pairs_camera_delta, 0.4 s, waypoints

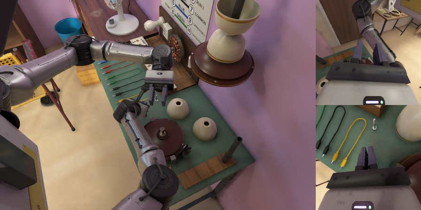R -67 3 974, 31 -13 94, 90 35 -25, 5. L -1 -15 705, -12 90 -42, -99 -6 15, 30. Base. Camera 866, -2 -56 -83

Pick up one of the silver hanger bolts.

R: position x=+17 y=+14 z=-95 rotation rx=+25.3 ry=+1.7 rz=+0.8 grip=-5 | L: position x=+1 y=+0 z=+1 rotation rx=-1.7 ry=+11.7 rz=-5.4 | base forward=+0 left=+0 turn_left=+0.0
